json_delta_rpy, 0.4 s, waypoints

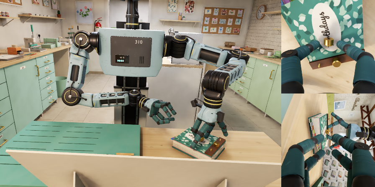R 303 188 69, 68 72 -12, 7 10 99, 13, tips 18 -14 131, 19 15 131, -19 15 131, -19 -14 131. L 452 299 59, 0 0 -100, -50 86 0, 31, tips 19 24 131, 19 -24 131, -19 -86 120, -19 86 120. Base. Camera 1062 40 441, -94 2 -33, 0 100 4

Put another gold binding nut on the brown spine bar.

{"right": {"position": {"x": 0.0, "y": -0.2, "z": 0.0}, "thumb": {"thumb_x": 0.0, "thumb_y": -0.1, "thumb_z": 0.0}, "index": {"index_x": 0.0, "index_y": -0.4, "index_z": 0.2}, "middle": {"middle_x": 0.0, "middle_y": -0.2, "middle_z": 0.4}, "ring": {"ring_x": 0.0, "ring_y": -0.2, "ring_z": 0.1}}, "left": {"position": {"x": -1.0, "y": -0.6, "z": -5.5}, "thumb": {"thumb_x": 0.0, "thumb_y": 0.1, "thumb_z": 0.3}, "index": {"index_x": 0.0, "index_y": -0.1, "index_z": -0.1}, "middle": {"middle_x": 0.0, "middle_y": 0.5, "middle_z": -0.5}, "ring": {"ring_x": 0.0, "ring_y": 0.2, "ring_z": -0.4}}, "base": {"forward": 0.1, "left": 0.1, "turn_left": 0.0}}
